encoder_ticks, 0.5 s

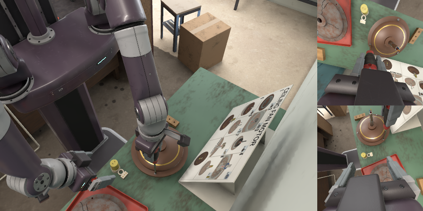R joints 21 19 47 96 54 43 -156, 373 -180 205, 4 58 -82, 100 -7 0, 94. L joints -30 40 27 73 0 40 -144, 462 -42 199, 0 0 -100, -12 99 0, 33. Torso joints 853. Base. Camera 679 -282 865, -38 47 -80, 78 63 0
2289,2269,2585,3143,2658,2537,278,94,1710,2502,2356,2881,2052,2500,412,33,853,0,0,2048

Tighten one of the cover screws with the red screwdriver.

2289,2268,2585,3144,2659,2537,278,94,1713,2496,2355,2884,2050,2503,184,23,853,0,0,2048
